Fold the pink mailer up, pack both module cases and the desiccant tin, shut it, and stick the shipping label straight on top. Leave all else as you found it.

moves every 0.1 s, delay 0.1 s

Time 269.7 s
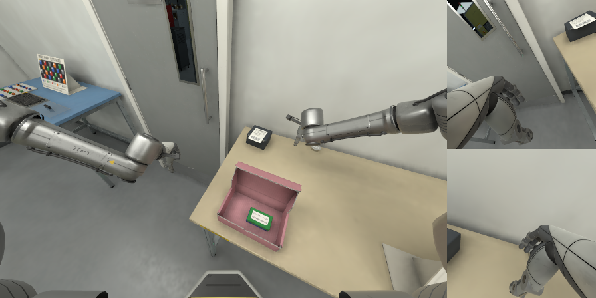C545 R604636401497600509574496567071t512507634i525594636m507595636r489595632e620540311 L445631356500600500499500400059t512487634i525411636m507411635r488411632e375530306 E500545

R526505502503520501500
R526506502503520501500
R525506502503520501500
R525506502503521502500e490512509
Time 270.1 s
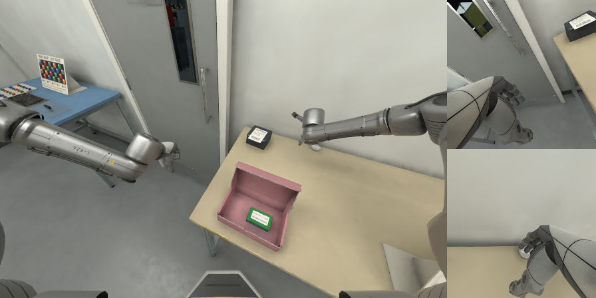C545 R615639403498599514591496542071t512507634i525594636m507595636r489595632e618544312 L445631356500600500499500400059t512487634i525411636m507411635r488411632e375530306 E500545

R526505503503520502500e488512511
R526505503503520501500
R526505502503520501500
R525505502503521501500
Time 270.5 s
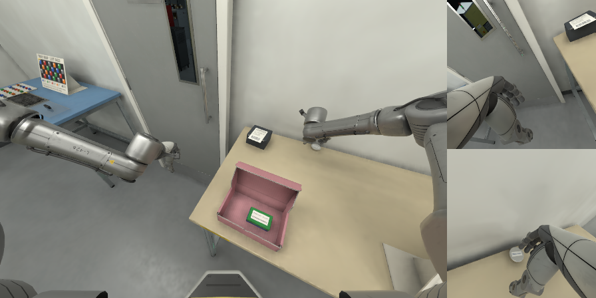C545 R626641405500598518599498514071t512507634i525594636m507595636r489595632e615548315 L445631356500600500499500400059t512487634i525411636m507411635r488411632e375530305 E500545

R525505503503521501500
R524506502503519501500
R514503501502512500500
R505500499
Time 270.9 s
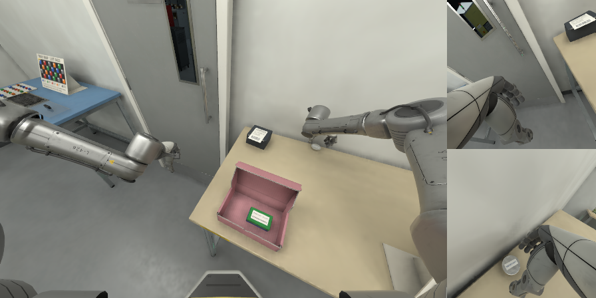C545 R636645406503598522599500485071t512507634i525594636m507595636r489595632e611555317 L445631356500600500499500400059t512487634i525411636m507411635r488411632e375530305 E500545

hold
hold
hold
hold
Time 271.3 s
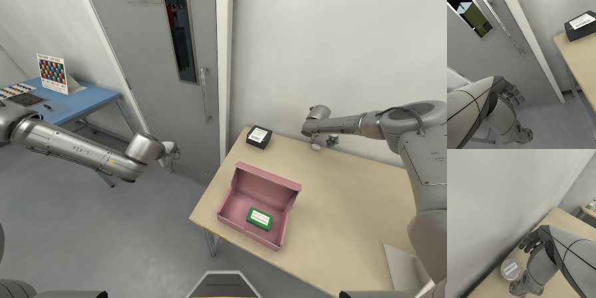C545 R636644407504597522599500485071t512507634i525594636m507595636r489595632e611555318 L445631356500600500499500400059t512487634i525411636m507411635r488411632e375530305 E500545

hold
R500498499
hold
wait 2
R504514505
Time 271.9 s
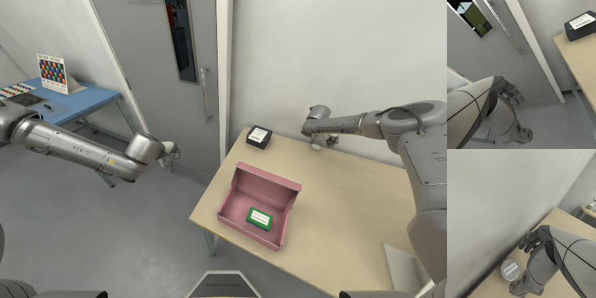C545 R637644407504597522599500485071t512507634i525594636m507595636r489595632e611555318 L445631356500600500499500400059t512487634i525411636m507411635r488411632e375530305 E500545

R508529511
R506534508
R502525502e479529507
R500513498
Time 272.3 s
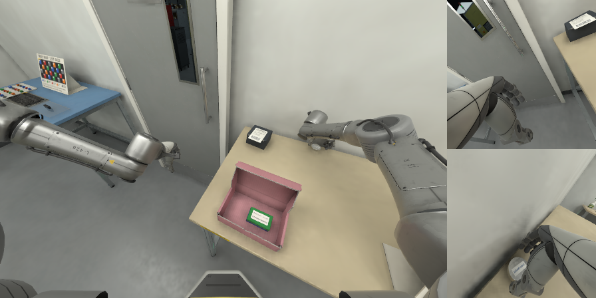C545 R639656410503598521599500485071t512507634i525594636m507595636r489595632e603568320 L445631356500600500499500400059t512487634i525411636m507411635r488411632e375530305 E500545

hold
hold
Rt500502500i500499500m500498500r500499500
Rt501506500i500495500m500495500r500495500
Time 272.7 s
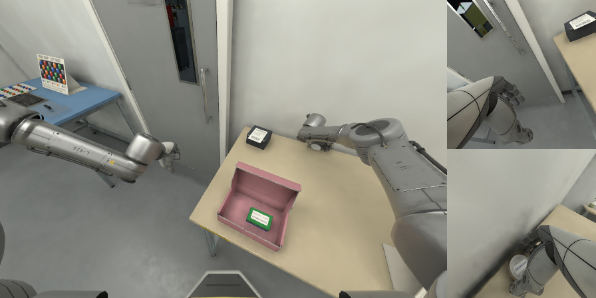C545 R639657410504597522599500485069t512508634i525594636m507594636r489594632e602569321 L445631356500600500499500400059t512487634i525411636m507411635r488411632e375530306 E500545

Rt501509500i500492500m500491500r500492500
Rt502510500i500490500m500489500r500490500
Rt502511501i500489500m500488500r500490500
Rt502510501i500489500m500489500r500489500
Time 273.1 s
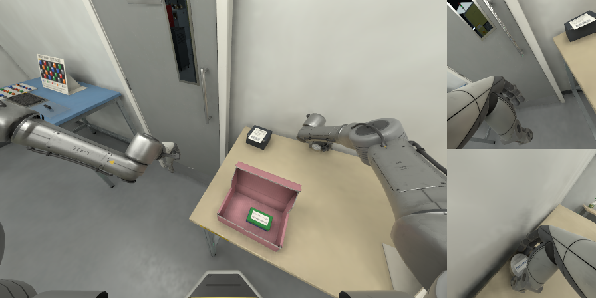C545 R639657410504597522599499485047t513519635i525580636m507584636r489582632e602569321 L445631356500600500499500400059t512487634i525411636m507411635r488411632e375530306 E500545

Rt499500500i499499500m500499500r500495500
Rt500506498i499499499m500497498
Rt501514497i499496499m499496498
Rt501516497i500493499m499494499
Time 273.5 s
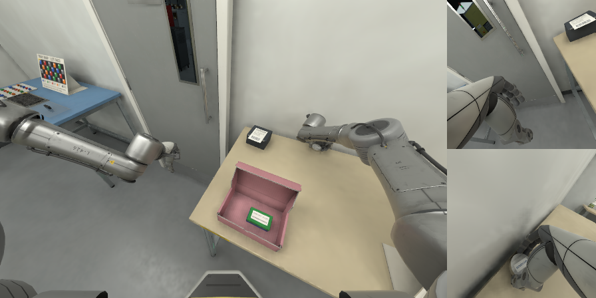C545 R639657410504597522599499485045t514520634i525580635m506584635r489578632e602569321 L445631356500600500499500400059t512487634i525411636m507411635r488411632e375530306 E500545

Rt501517497i500491499m500491499r500499500
Rt501516497m500490498r500496500
Rt501517497i499491498
Rt501517497r500496499
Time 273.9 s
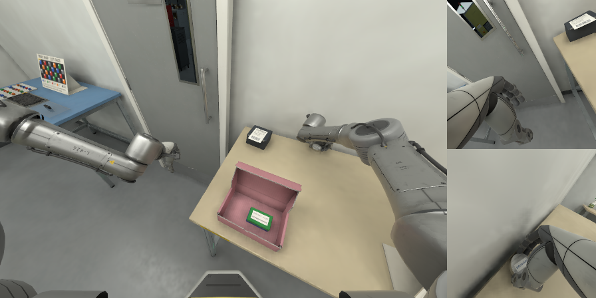C545 R639657410504597522599499485044t514520634i525578635m507583636r489577632e602569321 L445631356500600500499500400059t512487634i525411636m507411635r488411632e375530306 E500545

Rt501517497r500496499
Rt501518497i499493499
Rt501518497r500497499
R498493496t501521495i499491498
R497481493t501522495i499490498m500490498
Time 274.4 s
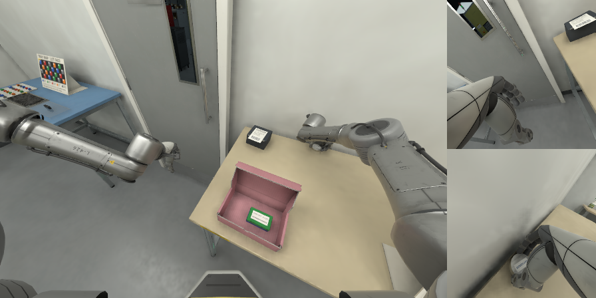C545 R638656409504597522599499485044t514520634i525578635m506583636r489576631e603568321 L445631356500600500499500400059t512487634i525411636m507411635r488411632e375530305 E500545

R495472488t501522495
R493470483t501522495
R492477484t501522495
R496487491t501522495
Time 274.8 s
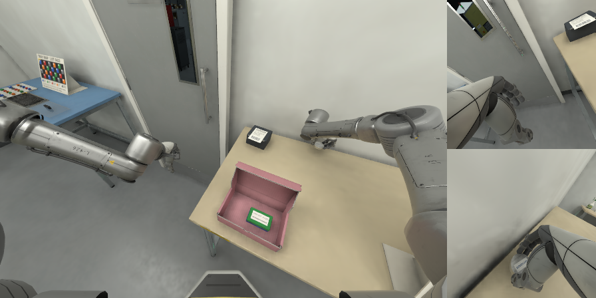C545 R636646405504597523599499485044t514520634i525578635m507583636r489576631e612556317 L445631356500600500499500400059t512487634i525411636m507411635r488411632e375530306 E500545

Rt500522495
Rt500522495
Rt500522495
R491492492500499501500t500522495e501490500
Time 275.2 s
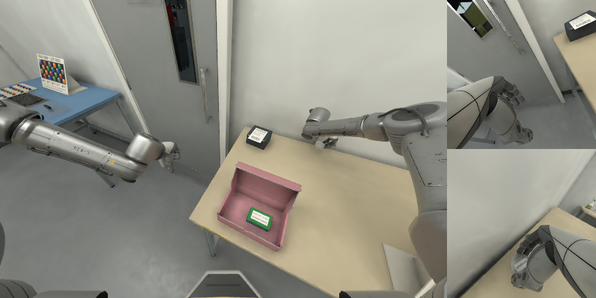C545 R636646404504597522599499485044t514520634i525578635m507583636r489576631e612555317 L445631356500600500499500400059t512487634i525411636m507411635r488411632e375530305 E500545

R475479482500498501500t500522495
R464472477500493500500t500522495
R460473478500487500500t500522495
R463479483500482500500t500522495
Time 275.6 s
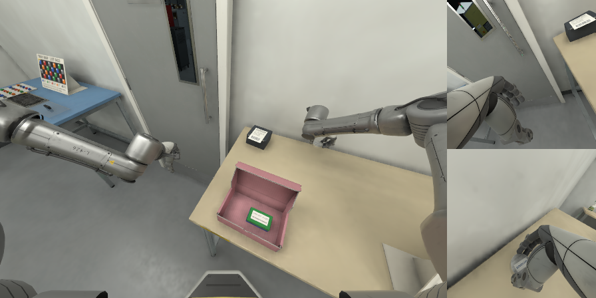C545 R622636397501597523600500497044t514520634i525578635m507583636r488576631e619544312 L445631356500600500499500400059t512487634i525411636m507411635r488411632e375530306 E500545

R467484488499480500500t500522495e509483490
R469487490499479501500t500522495e507486492
R470487490499480501500t500522495e507487491
R471486489500480501500t500522495e508488490
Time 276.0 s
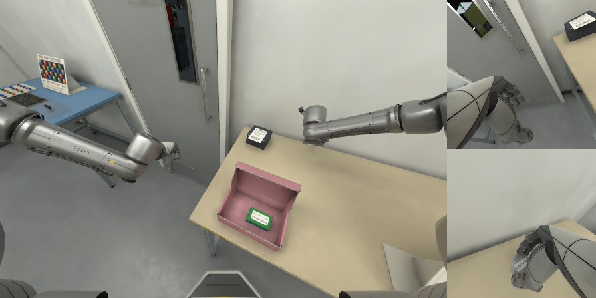C545 R609631393495598521597500526044t514520634i525578635m507583636r488576631e623537307 L445631356500600500499500400059t512487634i525411636m507411635r488411632e375530306 E500545

R470486490500480501500t500522495
R471487490500479501500t500522495
R471487491500479500500t499522495
R471487491500480500500t499522495
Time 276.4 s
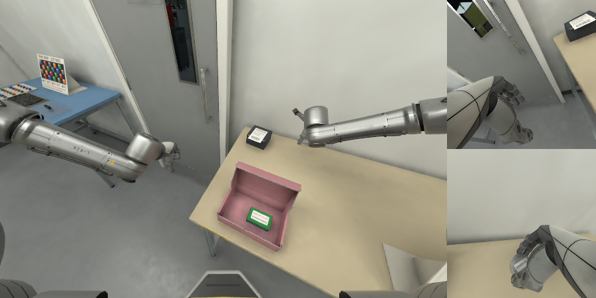C545 R598627390490598519587500549044t514520634i525578635m507583636r488576631e626533303 L445631356500600500499500400059t512487634i525411636m507411635r488411632e375530306 E500545

R470487491500480501500t499522495e503491494
R471487490500480501500t499522495
R471486490500480501500t499522495
R477489492500484501500t499522495
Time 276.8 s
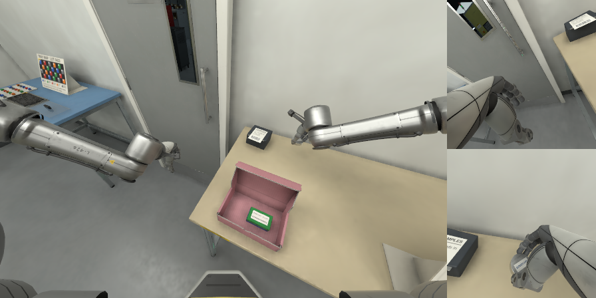C545 R585621386484597515567500574044t514520634i525578635m507583636r488576631e628529300 L445631356500600500499500400059t512487634i525411636m507411635r488411632e375530306 E500545

R488494496t499522495
R497498498500498500500t499522495
Rt499522495
Rt499522495
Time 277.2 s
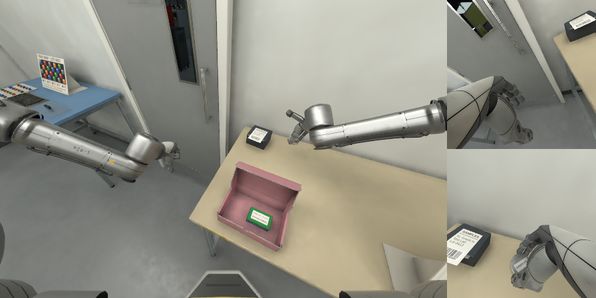C545 R583620385483597515564500576044t514520634i525578635m507583636r488576631e629529299 L445631356500600500499500400059t512487634i525411636m507411635r488411632e375530306 E500545

Rt499522495 B497501497
Rt499522495r501498500 B490506488
Rt499522495 B479513474
Rt499522495 B468520461
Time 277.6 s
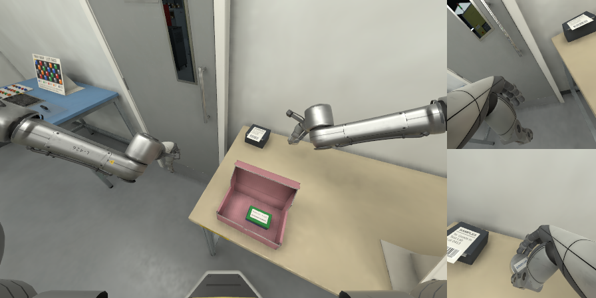C546 R583621384483598514564500576044t514520634i525578635m507583636r489576632e628528300 L445631355500600500499500400059t512487634i525411636m507411635r488411632e374530303 E500545

Rt498522495 B458525449
Rt498522495r500497499 B450530440
Rt498522495 B445534433
Rt498522495 B443536431
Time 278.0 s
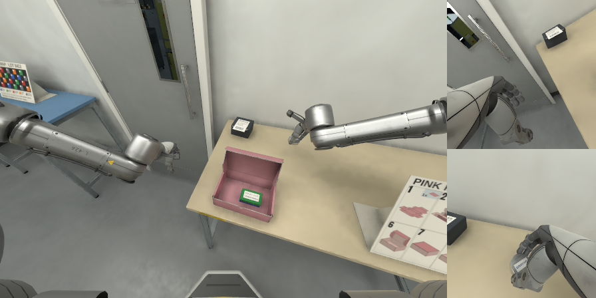C545 R583620385483597515565500576044t514520634i525578635m507583636r489576631e628529299 L445630355500600500499500400059t512487634i525411636m507411635r488411632e374530305 E500545

Rt498522495 B443536430
Rt498522495r500498500 B445535433
Rt498522495 B450532438
Rt498522495 B458526448
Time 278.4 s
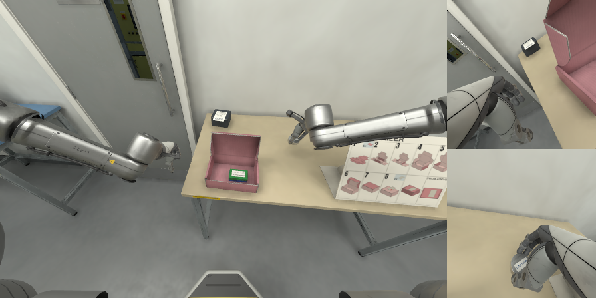C545 R583620386483597515565500576044t514520634i525578635m507583636r489576632e628529305 L445631356500600500499500400059t512487634i525411636m507411635r488411632e375530307 E500545

Rt498522495r500497499 B467520459
Rt498522495 B477514472
Rt498522495 B488507486
Rt498522495r501498500
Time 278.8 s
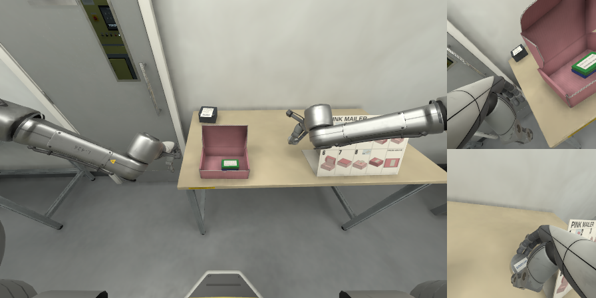C545 R583620386483597515565500576044t514520634i525578635m507583636r488576631e629529301 L445631357500600500499500400059t512487634i525411636m507411635r488411632e376530307 E500545

Rt498522495
Rt498522495
Rt498522495r500497499
Rt498522495
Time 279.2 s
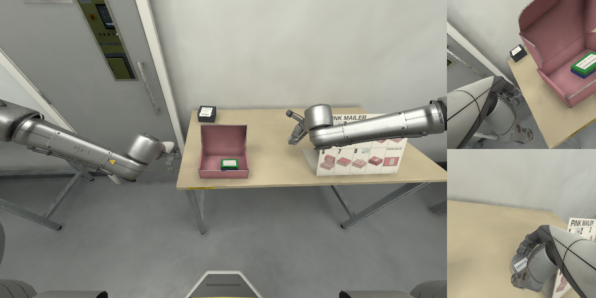C545 R583620385483597514565500576044t514520634i525578635m507583636r489576632e628529298 L445631356500600500499500400059t512487634i525411636m507411635r488411632e375530305 E500545

Rt498522495
Rt498522495
Rt498522495
Rt497522495
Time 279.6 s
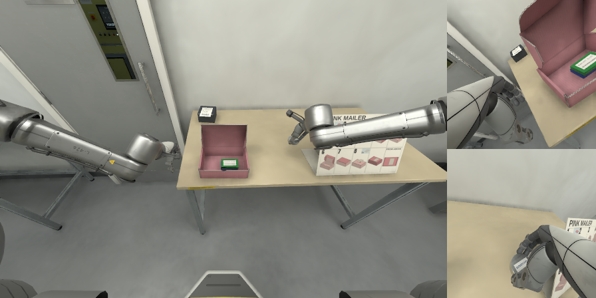C545 R583620385483597514565500576044t514520634i525578635m507583636r489576631e629529299 L445631356500600500499500400059t512487634i525411636m507411635r488411632e375530306 E500545

Rt497522495m500490497
R493500493500498500500t497522495 L500500501501503499500
R475504482500492500500t497522495 L501503509504509497500
R459508472500486500500t497522495 L501505516506514495500t500498500i500502500m500503500r500503500
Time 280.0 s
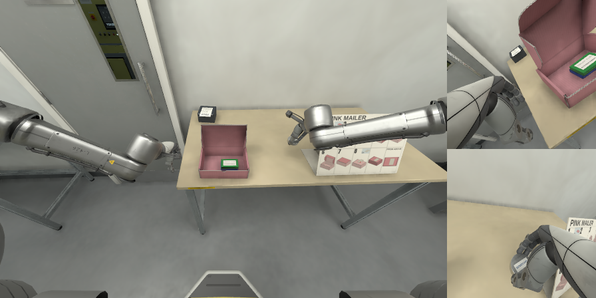C545 R579621383482597514561500579044t514520634i525578635m507583636r489576631e628529299 L445631358501600502494502400059t512487634i525411636m507411635r488411632e374531305 E500545

R452510467500484500500t497522495e496508507 L500506519506517494500i500501500m500501500
R451510467500483500500t497522495e493507510 L500506519507517494500t500491499i500505499m500503499
R452511466500483501500t497522495e492509511 L501507519507517494500t500498500i500502500m500502500
R452511467500483501500t497522495e489511514 L501507519507518494500t500497500i500502500m500502500r500503500
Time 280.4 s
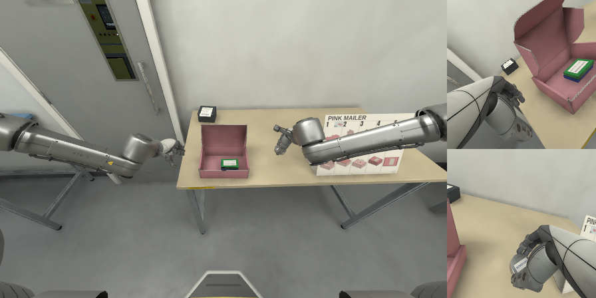C545 R560625369480598510541499591044t514520634i525578635m507583635r489576631e627532302 L447634366510599509471512405050t513481634i524415635m507414635r488414632e370538302 E500545

R451511469499484501500t497522495r501498500 L501507520507518493500t500501500m500500501r500501500
R448509474499484500500t497522495 L501506520507518493500t500499500m500501500r500502500
R446508480500485500500t497522495e474512526 L501507519507517493500t500491499i500505500m500503500
R443506487500486501500t497522495e466510529 L501507519507517494500t500498500i500502500r500503500
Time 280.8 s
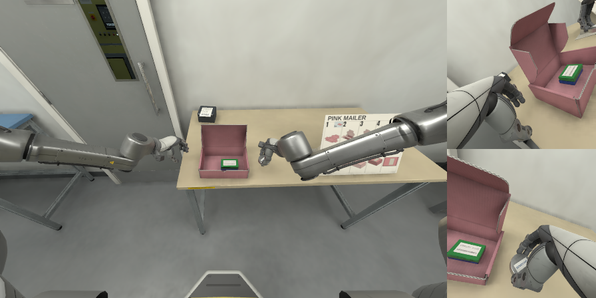C545 R536630358479598504518499598044t514520634i526578635m507583635r489576632e620538311 L448638376522596514448524418044t514477634i524418635m507417635r488416632e365551299 E500545

R442504495500488501500t497522495r500497499e462508530 L501508520507518494500t500499500m500501500
R441503499500489501500t497522495e459508529 L501507520507518494500t500503500i500501500m500502500
R441502502500491500500t497522495e455508528 L500507520507517493500
R442502504500493500500t497522495r500498500e453507526 L501507520507517493500t500499500i500502500m500503500r500503500
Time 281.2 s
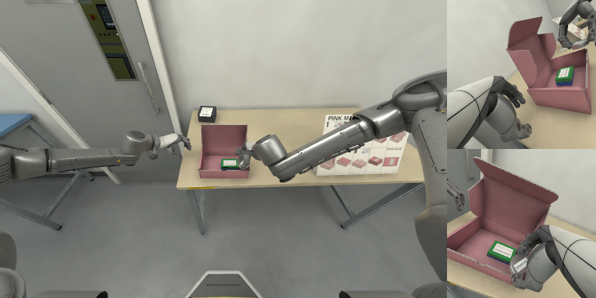C545 R515631358478598501504500600044t514520634i526578635m507583635r489576631e603540322 L449640383532593516433534434044t514479634i524419635m507419635r488418632e366570296 E500545

R443502506500495501500t497522495e449506523 L501507520507517494500m500501500
R443502508t497522495e447505521 L502507520507517494500t500492499i500504499m500502499
R443502509t497522495r500497499e445508518 L503507520506517494500t500499500i500502500m500501500e532532519
R451500508t497522495e454506513 L503506521506517494500t500498500i500502500m500501500r500503500
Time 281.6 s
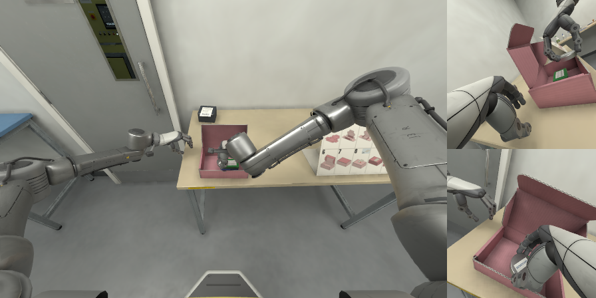C545 R488633362477597499500501600044t514520634i526577635m507583635r489576631e582543331 L450644393546588514422547459037t514475634i524422635m507421635r488421632e375585300 E500545

R474502504t497522495e475506506 L503508520506516495500t500502501i500499501m500500501r500501500
R493498501501500500500t497522495e493501502 L504504520507515495500t500500501i500502500m500503500r500502500
Rt496522495r501498500 L505506515505514496500t500493499i500504499
Rt496522495 L504505514504512497500t500499500i500501500m500501500
